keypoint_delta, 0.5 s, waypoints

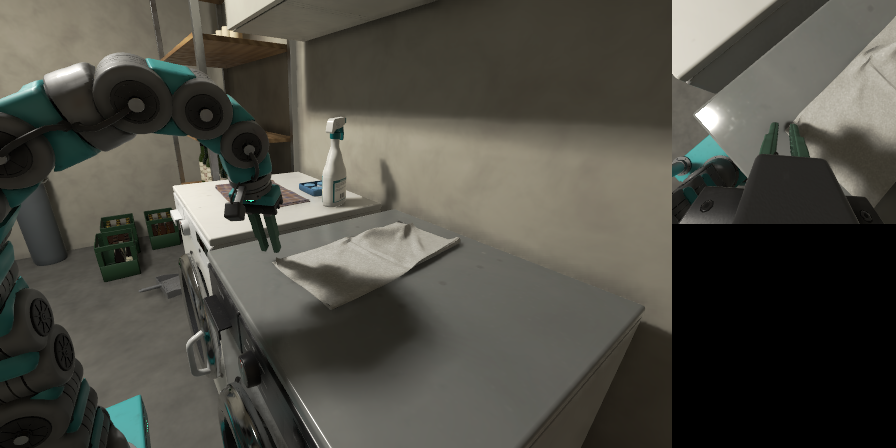R -128 267 558, 8 94 34, 98 -1 -22, 16. Camera 1155, 1 37 93, 100 -2 0

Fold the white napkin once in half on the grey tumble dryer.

R538469524535485532530484518
